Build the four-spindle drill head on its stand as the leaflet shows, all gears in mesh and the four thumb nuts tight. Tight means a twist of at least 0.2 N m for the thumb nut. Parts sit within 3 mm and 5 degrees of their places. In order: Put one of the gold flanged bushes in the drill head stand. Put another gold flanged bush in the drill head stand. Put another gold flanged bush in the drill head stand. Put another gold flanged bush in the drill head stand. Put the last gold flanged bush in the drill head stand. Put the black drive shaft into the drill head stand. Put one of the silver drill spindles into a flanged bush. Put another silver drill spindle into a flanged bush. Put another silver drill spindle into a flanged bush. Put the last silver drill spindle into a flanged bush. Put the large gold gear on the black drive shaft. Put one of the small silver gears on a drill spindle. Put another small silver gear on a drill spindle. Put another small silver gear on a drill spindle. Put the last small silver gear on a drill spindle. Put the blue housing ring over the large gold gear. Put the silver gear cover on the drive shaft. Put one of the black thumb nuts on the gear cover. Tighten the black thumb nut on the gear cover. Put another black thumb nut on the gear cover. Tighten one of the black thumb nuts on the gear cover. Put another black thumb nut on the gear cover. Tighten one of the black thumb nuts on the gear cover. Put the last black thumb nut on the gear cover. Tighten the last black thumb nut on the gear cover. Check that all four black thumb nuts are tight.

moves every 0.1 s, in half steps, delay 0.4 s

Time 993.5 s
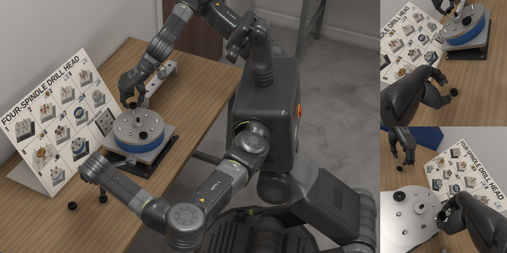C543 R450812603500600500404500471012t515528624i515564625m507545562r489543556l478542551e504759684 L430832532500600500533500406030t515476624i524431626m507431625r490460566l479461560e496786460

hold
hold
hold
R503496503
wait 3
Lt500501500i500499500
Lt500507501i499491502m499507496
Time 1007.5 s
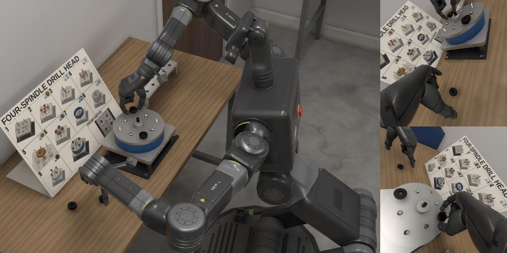C543 R450816603500600500404500470017t506525625i523568625m507545569r490542562l478541556e504761684 L430833531500600500533500406072t515512623i515394624m506456574r490460566l479461560e496786460

Rt509506500i495494498
Rt509505500i495495498
Rt510505499i495495498
Rt511506499i495495498
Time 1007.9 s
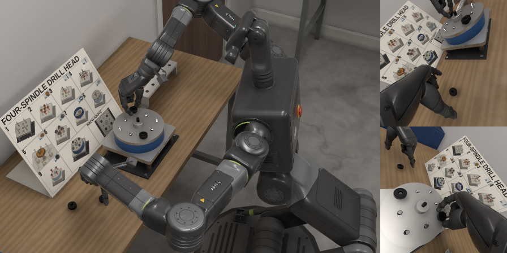C543 R450816603500600500404500471002t500534624i530557625m507545569r490542562l478541556e504761684 L430833532500600500533500406072t515512623i515394624m506456574r490460566l479461560e496786460

Rt511507498i494495497
Rt511508498i493494497
Rt511509497i494493497
Rt510510497i495492497
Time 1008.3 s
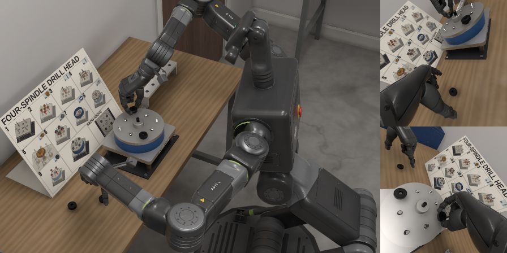C543 R450816603500600500404500470005t502532625i526559625m507545569r490542562l478541556e504761684 L430833532500600500533500406072t515512623i515394624m506456574r490460566l479461560e496786460

hold
Rt503499500i498502500
Rt501496499i499505500
Rt500496499i501505500
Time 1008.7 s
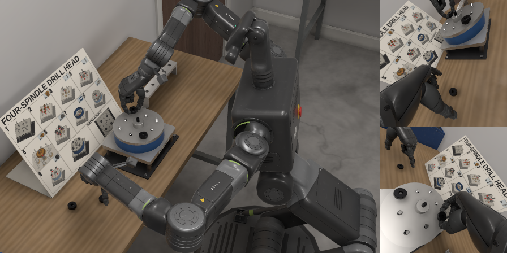C543 R450816603500600500404500470011t509528625i519563625m507545569r490542562l478541556e504761684 L430833532500600500533500406072t515512623i515394624m506456574r490460566l479461560e496786460

Rt495498500i506502500
Rt488502500i511498500
Rt485506500i514494500
Rt489509500i511492500
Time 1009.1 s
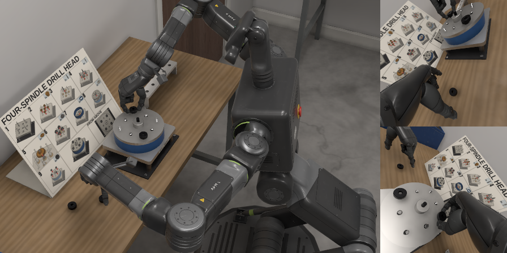C543 R450816603500600500404500470014t514526624i515566625m507545569r490542562l478541556e504761684 L430833532500600500533500406072t515512623i515394624m506456574r490460566l479461560e496786460

Rt497509500i504492499
Rt504510500i497491499
Rt508510499i494490497
Rt509507500i495493499
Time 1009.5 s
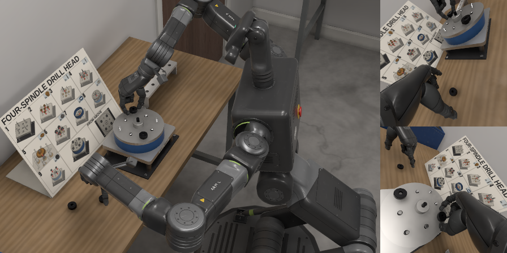C543 R450816603500600500404500470014t503526624i526566625m507545569r490542562l478541556e504761684 L430833532500600500533500406072t515512623i515394624m506456574r490460566l479461560e496786460

Rt509506499i496494498
Rt509505499i495495498
Rt510506498i494495497
Rt511506498i494495497
